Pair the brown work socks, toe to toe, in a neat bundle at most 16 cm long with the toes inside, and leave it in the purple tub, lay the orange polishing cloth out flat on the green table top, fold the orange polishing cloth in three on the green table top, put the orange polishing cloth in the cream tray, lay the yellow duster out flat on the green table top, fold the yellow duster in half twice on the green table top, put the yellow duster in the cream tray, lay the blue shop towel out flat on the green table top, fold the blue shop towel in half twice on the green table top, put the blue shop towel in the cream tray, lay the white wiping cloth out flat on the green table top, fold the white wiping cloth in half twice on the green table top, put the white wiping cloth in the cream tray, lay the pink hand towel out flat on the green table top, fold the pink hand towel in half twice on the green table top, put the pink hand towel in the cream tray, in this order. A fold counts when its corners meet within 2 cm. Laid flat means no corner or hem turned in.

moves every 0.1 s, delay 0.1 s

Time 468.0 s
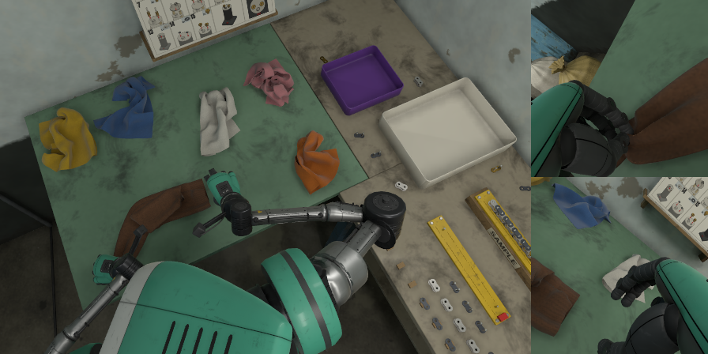C567 R469769352488597523457474586046t515517624i524577625m507577625r490541566l478539560e572729321 L396798303498600500598502480000t516451619i522442625m504445623r487446622l472444609e372751229

Lt503479488
Lt505478488i501521491r500501500l500501500
Lm502507497
Lr500501500l500501500
Lt504479488i493517492m501509496r500501500l500501500
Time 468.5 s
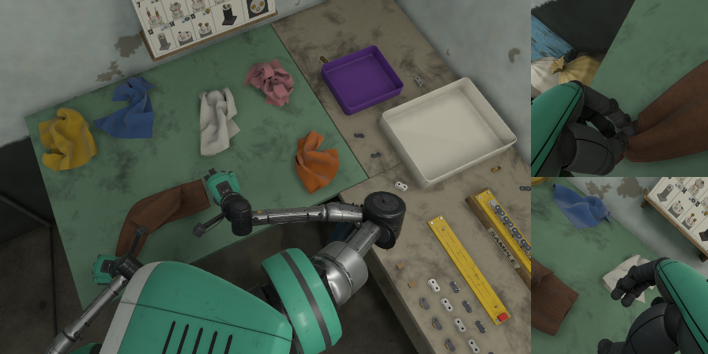C567 R469769352488597523457474586046t515517624i524577625m507577625r490541566l478539560e572729321 L396798303498600500598502480000t516450619i528447624m505444624r487448622l473446609e372751229

Li492515493r500501500l500501500
Li494517493l500501500
Lt505479488i497519492r500501500l500501500
Lt504479488m501511495r500502500l500501500
Li494519491l500501500
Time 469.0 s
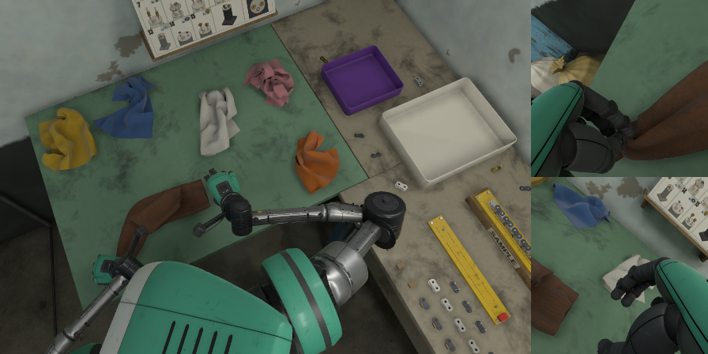C567 R469769352488597523457474586046t515517624i524577625m507577625r490541566l478539560e572729321 L396798303498600500598502480000t512447619i519444626m503442626r487449622l472447609e372751229

L500501500i500522490m501513494l500501500
hold
Lt506480488
hold
R502499501 L501498500
R507498505 L501490501502501499500m502513494
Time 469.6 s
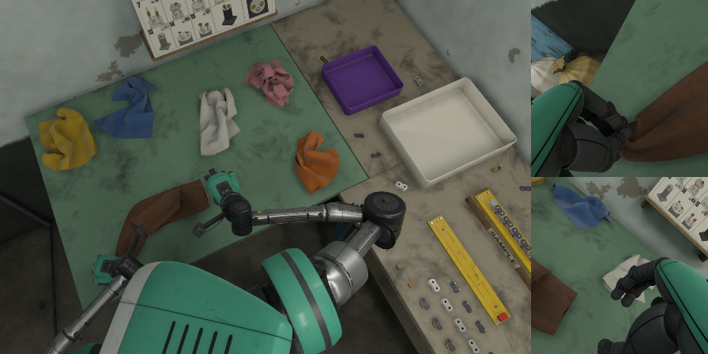C567 R469769352488597523457474586046t515517624i524577625m507577625r490541566l478539560e572728321 L396798303498600500598502480000t513447619i522445626m503442626r487450622l472448609e372751229

R513497508 L500481503503503498500
R516496510 L500477505503503498500
R518495510 L501477506503503498500
R519495512 L502479507503503498500
R520496512499500500500 L502480509503504498500e495493505
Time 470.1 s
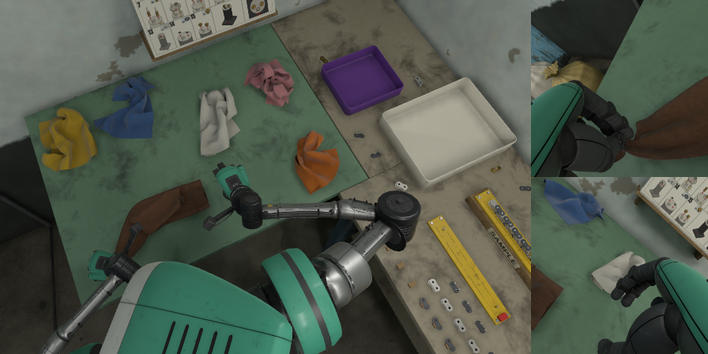C567 R477767357488597523457474586046t515517624i524577625m507577625r490541566l478539560e579719318 L397788306501600505597500475000t514447619i523445626m504442626r487450622l472448609e370749229

R522495513497500499500 L503481511501506499500
R523494514494500497500 L503480513499507500500
R525494516493500497500 L504480516498508501500
R526494517493500497500 L504480519498508501500
R528494516493500497500 L505481520498508501500
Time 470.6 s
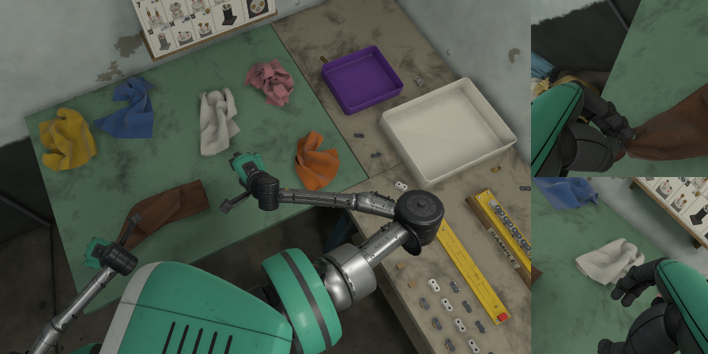C567 R489765364492599515456483588046t515517624i524577625m507577625r490541566l478539560e585706313 L398778313502600504593500464000t514447619i523445626m504442626r487450622l472448609e369747236

R528493516493500497500 L506482521498508501500
R528494516494500496500 L507484523499508501500
R527494516494500496500 L508486524499508501500
R525495515493500497500 L509490524498508501500
R523495514494500497500 L510494524497508502500
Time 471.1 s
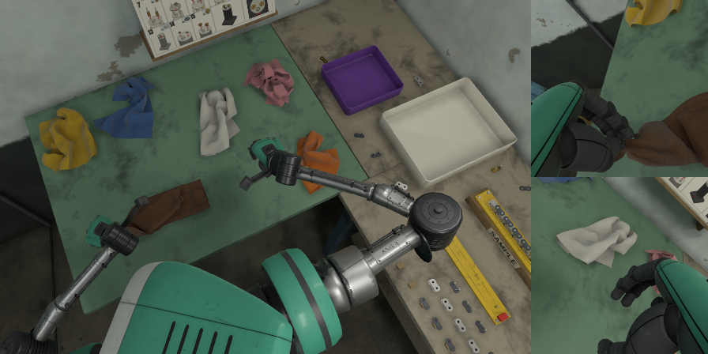C567 R503762372498600503455496589046t515517624i524577625m507577625r490541566l478539560e588697309 L402771324500600501587500451000t514447619i523445626m504442626r487450622l472448609e372745248

R522495512 L513498525496509505500
R522496511499500499500 L517500526495510508500e514492533
R523496511 L521502528494511510500
R522496510 L523503530493511511500
R520497510 L524504529493511511500
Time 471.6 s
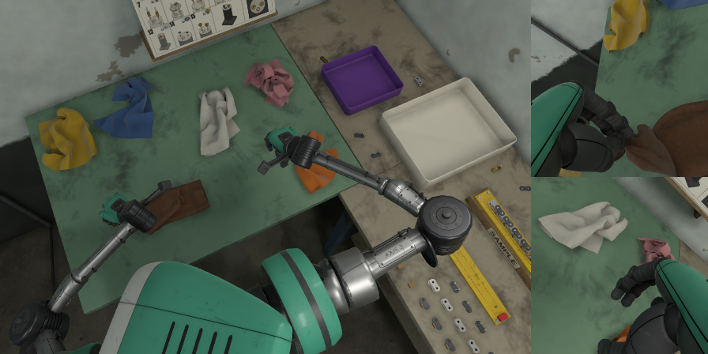C567 R514760378500600500455500589046t515517624i524577625m507577625r490541566l478539560e590691305 L410771338486599491577505437000t514447619i523445626m504442626r487451622l472448609e380742264

R516497508 L524503527494510510500
R511498506 L523503524494510510500
R507498503 L522505520494510509500
R504499501 L520507516494508508500
L517509514495505508500
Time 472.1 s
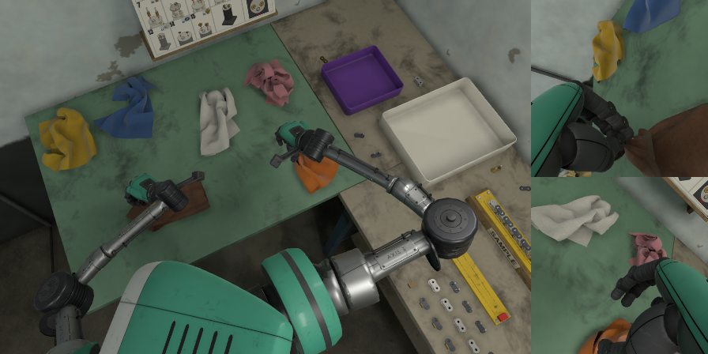C567 R520759380500600500455500589046t515517624i524577625m507577625r490541566l478539560e590688303 L420773349468593483565509424000t514447619i523445626m504442626r487451622l472448609e392738278

L516512512495503507500
L516514512495503507500e524495515
L515517511495503507500
L515519510495503507500
L514521509495503507500e525495511
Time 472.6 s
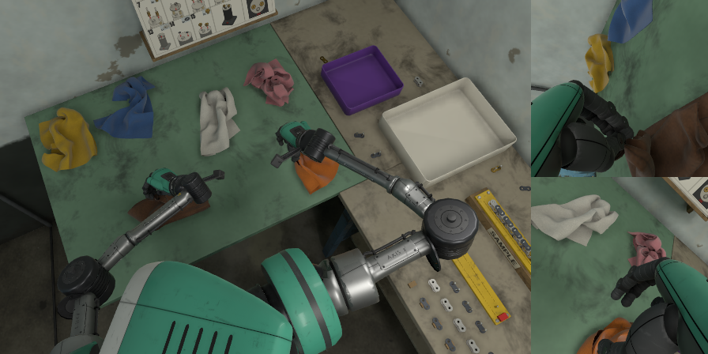C567 R520759380500600500455500589046t515517624i524577625m507577625r490541566l478539560e590688303 L428781355455586476560509420000t514447619i523445626m504442626r487451622l472448609e405737285

L512523508495504507500
L509524507495504507500e526496508
L508523505495503506500
L505513503
hold
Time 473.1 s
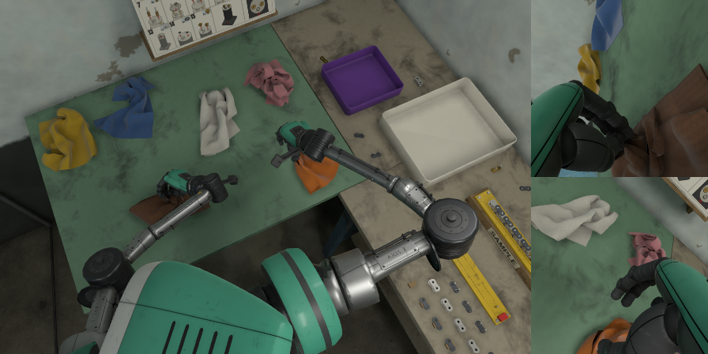C567 R520759380500600500455500589046t515517624i524577625m507577625r490541566l478539560e590688303 L432791358445579472555508417000t514447619i523445626m504442627r487451622l472448609e417735288

hold
R499499500
hold
hold
Lt505481489i497520491
Lt504491495i497513494m500509495r500497500l500497501
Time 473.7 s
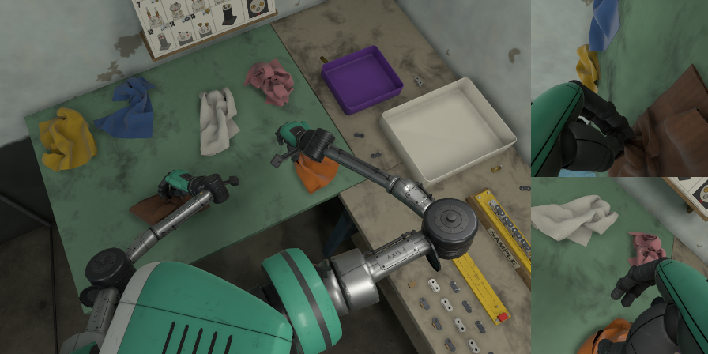C567 R520759380500600500455500589046t515517624i524577625m507577625r490541566l478539560e590688303 L432791358445579472554508417000t514447619i523445626m504442627r487451622l472448609e417735288

Lt502509503i499502498m500503498r500492500l499494500
L501500500t503518505i501497499m500500498l500493500
Lt503520506i500496499r500493500l500494500
Lt503518505i500496500l501495500
Lt500508501i500496500m500497500r500495500l500495500
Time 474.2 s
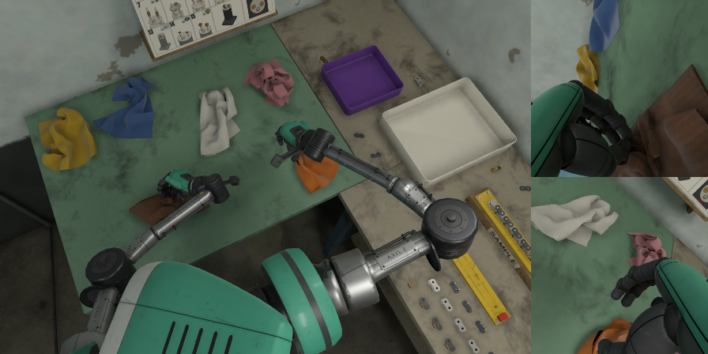C567 R519759380500600500455500589046t515517624i524577625m507577625r490541566l478539560e590688303 L432791358445579472554508417007t515464624i521442625m504441625r487442622l472440609e417735288

Lt500504500i500496500m500496500r500496500l500495500
L501499500m500496501r500496500l500496500
Lt500504500i500495500m500494500r500495500l500494500
L502498501m500496500l500496500
L502496501502500497500t500506500i500494501m500494500r500494500l500494500
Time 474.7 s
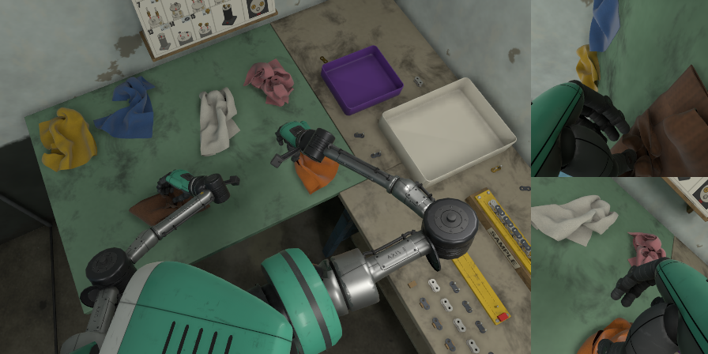C567 R519759380500600500455500589046t515517624i524577625m507577625r490541566l478539560e590688303 L432791358445579472554508417021t515471624i521435625m504435625r487434622l472432609e417735288

L503493501503500494500t500504500m500497500r500497500l500497500
L504490502504500493500t500507500i500494500m500494500r500494500l500494500
L506488503504500493500t500503500i500497500m500497500r500497500l500497500
L508486504504500492500t500507500i500493500m500493500r500493500l500493500
L507487503503500493500i500495500e492492503
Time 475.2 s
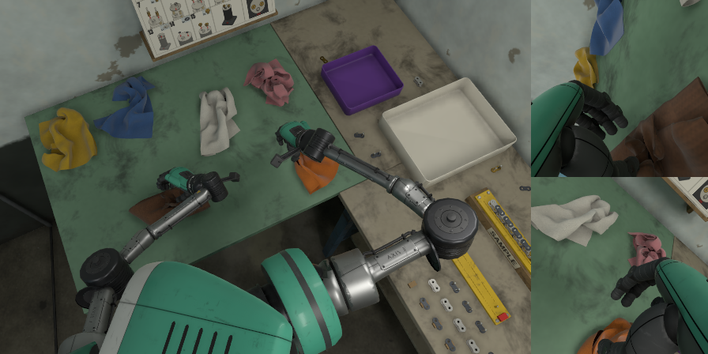C567 R519759380500600500455500589046t515517624i524577625m507577625r490541566l478539560e590688303 L435787360453585477555508417035t515478624i521428625m504428625r487427622l472425609e413735288

L504491502
hold
hold
L490489495502501494500t500501500i500499500r500499500e475493498
L481478490504502489500t500502500i500498500m500498500r500498500l500498500
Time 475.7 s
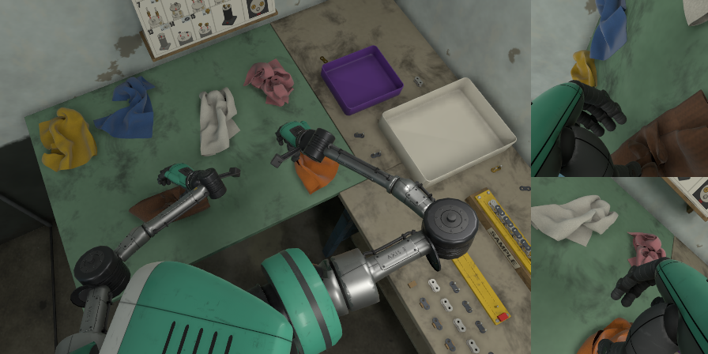C567 R520759380500600500455500589046t515517624i524577625m507577625r490541566l478539560e590688303 L437784360458588479555507417045t515483624i521423625m504423625r487423622l472421609e409732289

L473473485506502486500t500508500i500492500m500492500r500492500l500492500e443493484
L473477483506502486500t500502500i500498500m500498500r500498500l500498500
L472482483506502486500t500506500i500495500m500494500r500495500l500495500
L472488483505502486500t500502500i500498500m500498500r500498500l500498500
L472494481504503488500t500508500i500492500m500492500r500492500l500493499
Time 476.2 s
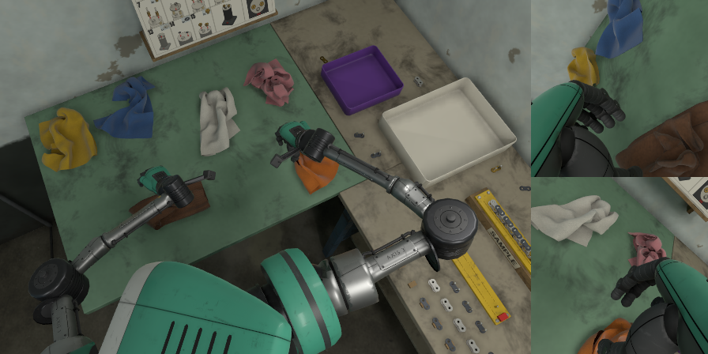C567 R519759380500600500455500589046t515517624i524577625m507577625r490541566l478539560e590688303 L425774353479597491553503415058t515489624i521417625m504417625r487416622l472413610e383731277

L472498480503504491500t500502500i500498500m500498500r500498500l501499500
L471499479503504493500t500506500i500494500m500494500r500494500l501496499e466498463
L470499479503504493500t500503500i500498500m500498500r500498500
L469500477503504492500t500507500i500494500m500494500r500493500l500494498
L471500477503503492500
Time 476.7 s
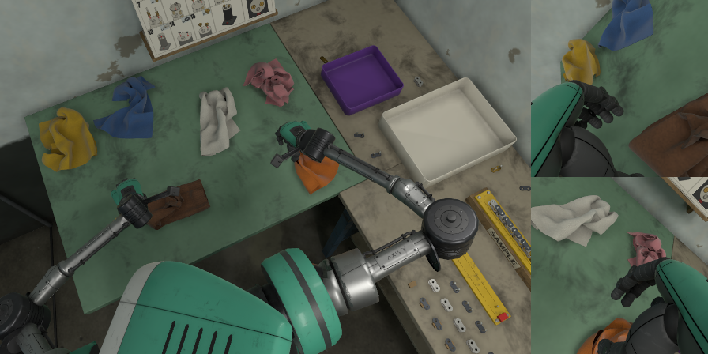C567 R519759380500600500455500589046t515517624i524577625m507577625r490541566l478539560e590688303 L411773343494600498547501412071t515496624i521410626m504410625r487410622l473408608e366731257

L481500485502502495500
L492499494
Li500499500
hold
hold
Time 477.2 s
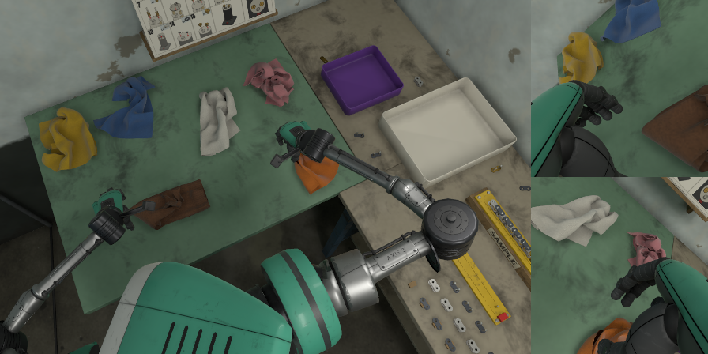C567 R519759380500600500455500589046t515517624i524577625m507577625r490541566l478539560e590688303 L405773338500600500545500411080t515501624i521406626m504406625r487405622l473405607e362730249

L501503501501507500500t500498500m500501500r500502500l499500500
L502506502503514500500t500491501i500504500m500502500r500504500l500502501
L503508502504518499500t500496500m500503500
L503508503505519499500t500491500i500504500m500503500r500504500l500502501
L503508502505519499500t500501500i500501500r500501500e494494487
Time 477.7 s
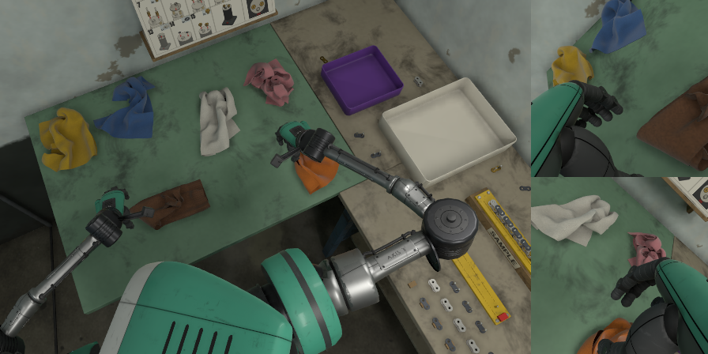C567 R519759380500600500455500589046t515517624i524577625m507577625r490541566l478539560e590688303 L406775339501600504528504404071t515495625i521409626m504409625r487409622l473408608e361729244

L503509502505518499500t500497500i500502500m500502500r500504500l500503501
L503508502505518499500t501487499i500508500m500505500
L503509502504518499500t500498500i500504500r500503500l500503500
L503509502504519499500t500499500m500502500r500503500l500502500
L502510502504518499500t500503500i500502500m500502500l500502500
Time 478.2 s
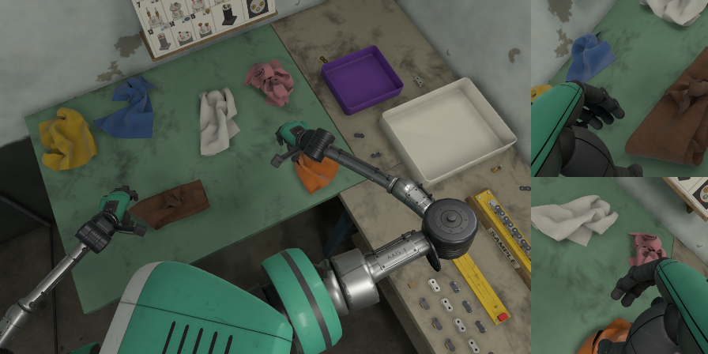C567 R519759380500600500455500589046t515517624i524577625m507577625r490541566l478539560e590688303 L408779341504599511496511401058t515487625i521415626m504414625r487413622l473412609e358727239

L502510501505518499500t500498500i500501500m500501500r500503500l500502500
L501510501505518499500t500491499i500505500m500502500r500504500l500504500
L501510501504519499500t500499500i500503500m500504500
L500510501504519499500t500493499i500505499r500504500l500503500
L501510501504518499500t500502500i500502500m500502500
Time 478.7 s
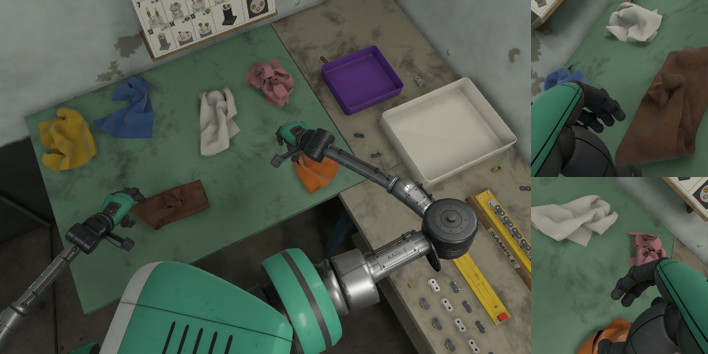C567 R519759380500600500455500589046t515517624i524577625m507577625r490541566l478539560e590688303 L409785342510598516464518408051t515484624i521419626m504418625r487418622l473417609e357725239

L500510500505518500500t499500500i500503500m500505500r500504500l500503500
L500510500505518500500t500496500i500503500m500502500
L499510500504517499500t500500501i500502500m500502500
L500510500503512499500t500497500i500502500m500502500e503505505
L501511500t500502500i500499500
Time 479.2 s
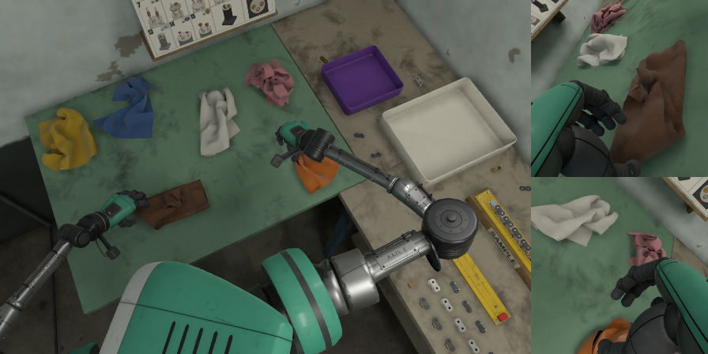C567 R519759380500600500455500589046t515517624i524577625m507577625r490541566l478539560e590688303 L409790342516597519439525425044t515482625i521424625m504421625r487423622l473420609e358726241

L501511500i500499500
L500512500
L500512500t500501500
L500512500
L500508499
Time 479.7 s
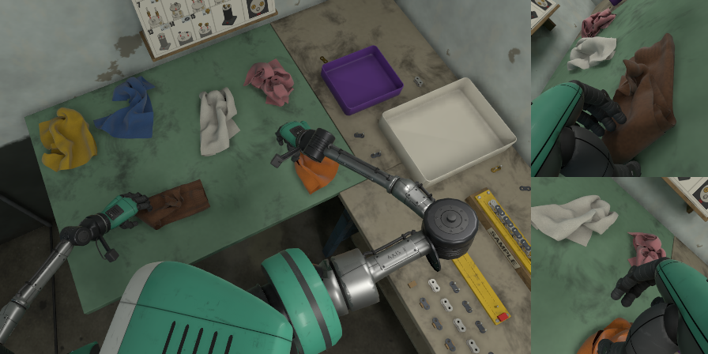C567 R519759380500600500455500589046t515517624i524577625m507577625r490541566l478539560e590688303 L409796342517597520437526426045t515483624i521423625m504423625r487423622l473420609e360729242

hold
hold
hold
L501502500501500499500t500499500i500501500m500501500r500504500l500505500
L501502501502500498500t500494500i500503500m500502500r500506500l500506500
L502502501503500498500t501489498i500505499m500503499l500505500
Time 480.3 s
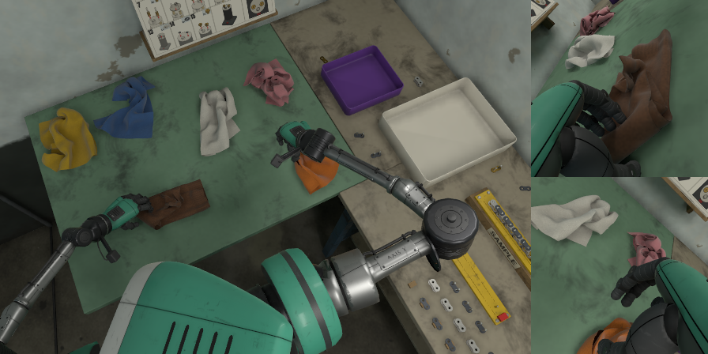C567 R519759380500600500455500589046t515517624i524577625m507577625r490541566l478539560e590688303 L409797342517596521438527427044t515482624i521423625m504424625r487425622l473423609e360730241

L502502502503500497500t501491499r500503499l500503500
L502501502504500497500t501491498i500506499m500504499r500503500l500503500
L501500502504500496500t500493499i500505500m500504500r500503500l500503500
L502499501504500496500t500494499i500505500m500504500r500503500l500503500
L502500501504500496500t500495499i500504500m500503500r500503500l500503500
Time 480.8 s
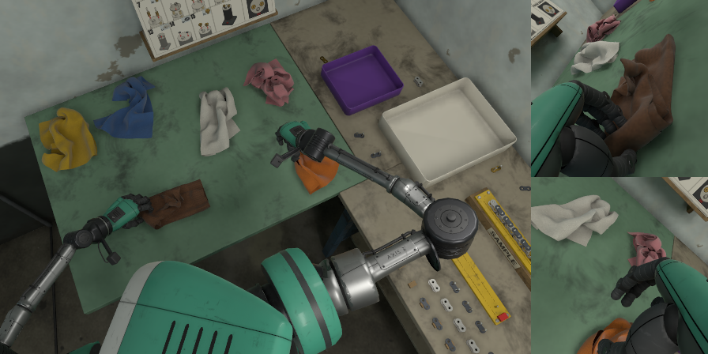C567 R519759380500600500455500589046t515517624i524577625m507577625r490541566l478539560e590688303 L410797344522594526439534428023t516468622i521431624m504429624r487431622l472429609e361733239

L502501501505500496500t500495499i500504499m500503500r500503500l500504500
L501501501506500495500i500504500m500503500r500503500
L501501501507500494500t500497500m500503500r500503500l500503500
L501500501507500494500t500497500i500503500m500503500r500503500
L501501501508500493500t500497500i500503499m500503500r500503500l500503500
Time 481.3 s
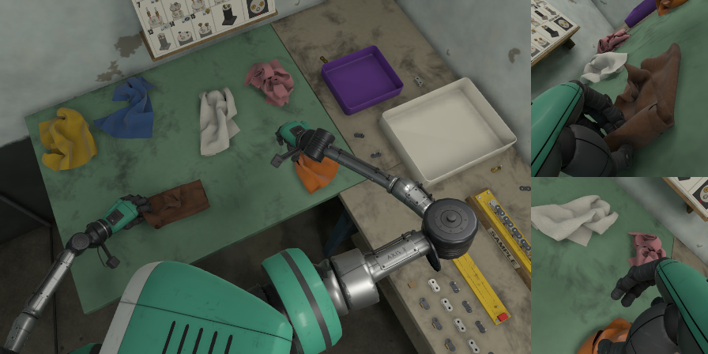C567 R519759380500600500455500589046t515517624i524577625m507577625r490541566l478539560e590688303 L411797344530589535442546433013t516463622i521436625m504434624r487436622l472434609e365741235

L500501501509499492500t500496499i499504499m500503500r500503500l500503500
Ll500503500
L500500500503500498500t501497499i500503499m500502499r500502500
Li500503500m500502500
L500501500500500500500l500501500
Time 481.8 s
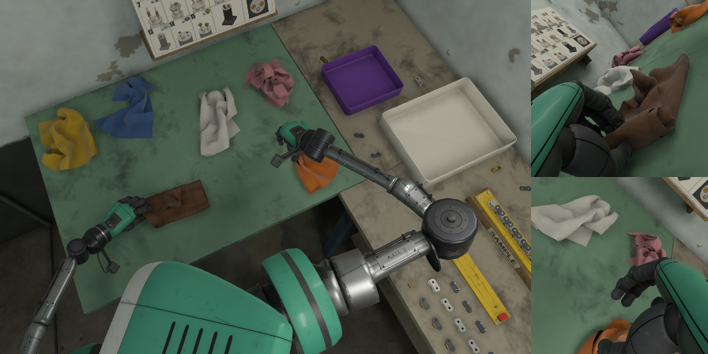C567 R519759380500600500455500589046t515517624i524577625m507577625r490541566l478539560e590688303 L412797345537582544447557437008t515461621i521439624m504437624r487440622l472438609e369747232

L500500500t501496499i500504499r500501500
Lm500502499r500502500l500502500
Li500504499
Lt501495499
hold
Lm500502500
Li500505499r500501500
Ll500501500
Lt501494498m500503499
Lr500501500
hold
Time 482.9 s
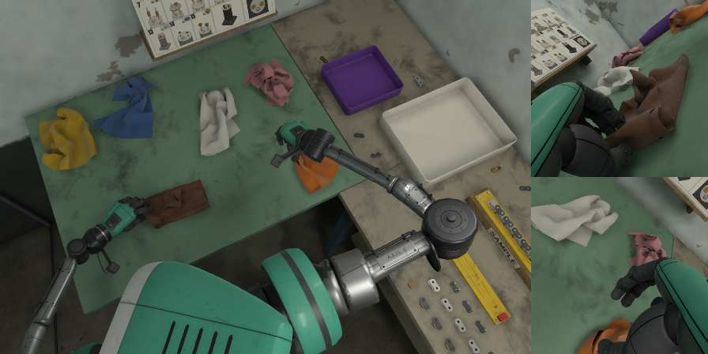C567 R519759380500600500455500589046t515517624i524577625m507577625r490541566l478539560e590688303 L412797345537582544447557437006t516461622i521440625m504440625r487443622l472442609e369747232

Ll500501500
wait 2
L502490502496501502500
L504480503491503504500e481471516
L505474505489504506500i499505498
L505477504488504506500
L507479504488503506500r500501500
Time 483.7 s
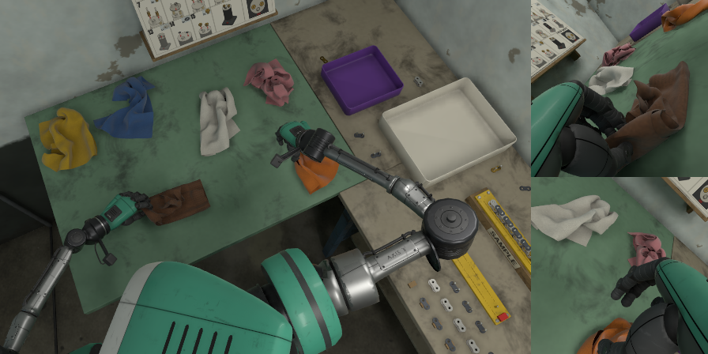C567 R519759380500600500455500589046t515517624i524577625m507577625r490541566l478539560e590688303 L414790346533590530441544433006t516461622i521440625m504440624r487443622l472442609e362735239

L508480505489503507500i500505499
L510480505490504509500
L511481506491504511500
L513482507491503513500e501473528
L516483507492503514500t501493498
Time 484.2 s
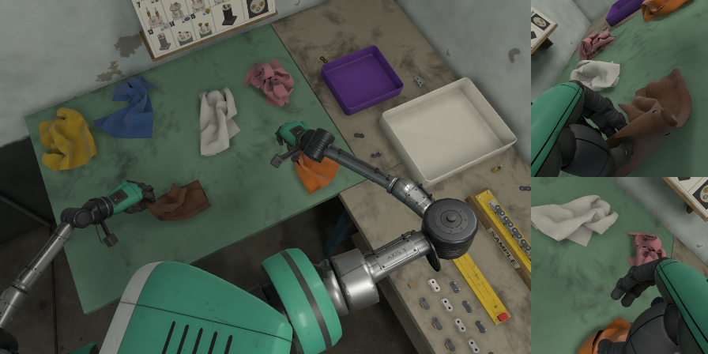C567 R519759380500600500455500589046t515517624i524577625m507577625r490541566l478539560e590688303 L418781348518598513431522431006t516461622i521440625m504440624r487444622l472442609e360722251

L517484508492504514500
L518487508492504513500m500502500
L519490509492504513500
L520493509492503514500
L522497510491503515500t500492497i500505498m501503499r500501500l500501500
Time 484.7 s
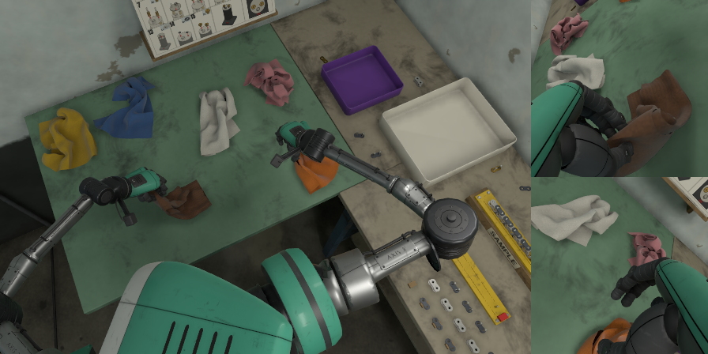C567 R519759380500600500455500589046t515517624i524577625m507577625r490541566l478539560e590688303 L426775352495600498425495434006t516461623i521441625m504441625r487444622l472442609e367714267

L524500511491503516500e532484540
L527504512491504517500
L528505512491504517500
L526507511491503517500
L523508510492503517500
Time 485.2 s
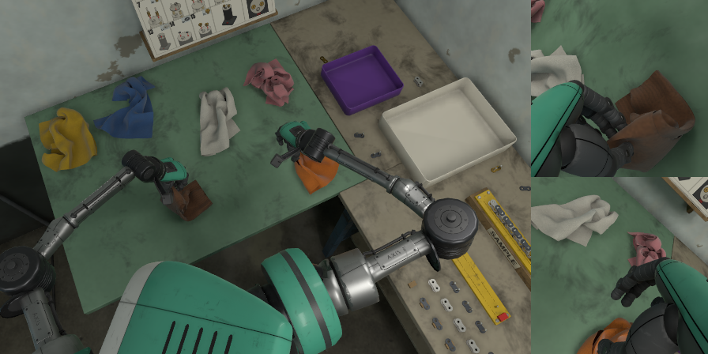C567 R519759380500600500455500589046t515517624i524577625m507577625r490541566l478539560e590688303 L438777357467593482427463442005t516462623i521441624m505441625r487444622l472443609e386708287

L519509508494502515500
L516510506496502513500
L513513505497501513500e537510511
L512516505497501512500
L510518504497501512500e540519505
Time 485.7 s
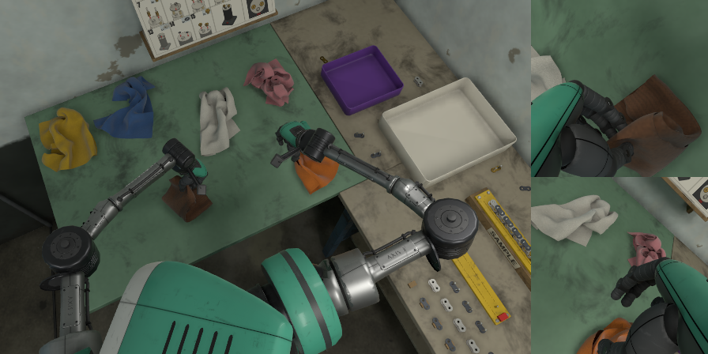C567 R519759380500600500455500589046t515517624i524577625m507577625r490541566l478539560e590688303 L445783361445580476438442448005t516462623i521441624m505441624r487445622l472443609e408711295

Re501503499 L508518503497501512500
L505512501
L502505500500500503500
L499499501
hold
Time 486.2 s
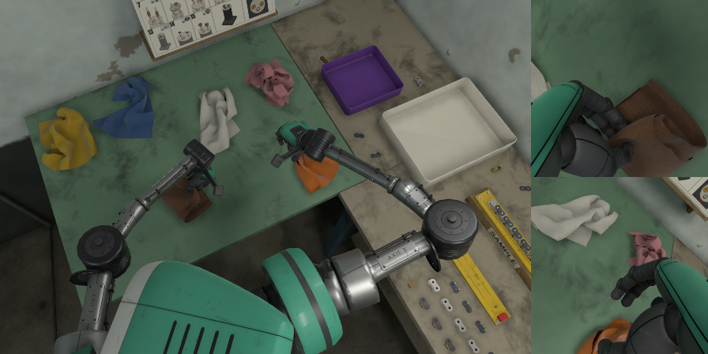C567 R520759380500600500455500589046t515517624i524577625m507577625r490541566l478539560e591689303 L446787361437573474444434450005t516462623i521441624m505441624r487445622l472443609e418715296

hold
hold
L501503500
L501505501e506508498
L501506501
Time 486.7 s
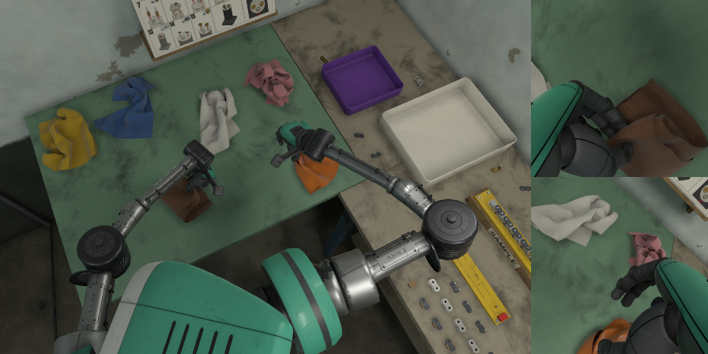C567 R519759380500600500455500589046t515517624i524577625m507577625r490541566l478539560e591689303 L447789362437573474444434450005t516462623i521441624m505441624r487445622l472443609e419717296

L501505501
L500505501e504507499
L500503501
Lt500493498i500504499m500501499
hold
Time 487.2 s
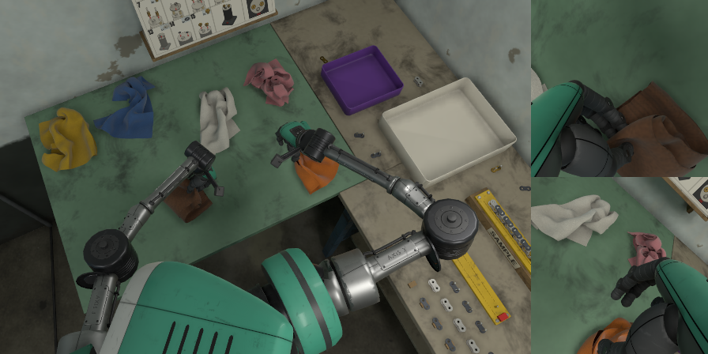C567 R519759380500600500455500589046t515517624i524577625m507577625r490541566l478539560e591689303 L447791362437573474444434450006t516462623i521441624m505441624r487445622l472443609e420719295

L500498499t500497499i500501500m500499500r500498500l500497500
L499498499t500503501i500498501m500498501r500494500l500494500
L499497500t499513501i500491501m500491501r501492499l500491500
L499497500t499507501i500497500m500497500r500494500l501494500
L501494501502500497500t500509500i499493500m500494500r500491500l501492500
L502492501504499493500t500503500i500498500m500499500r500496500l500496500
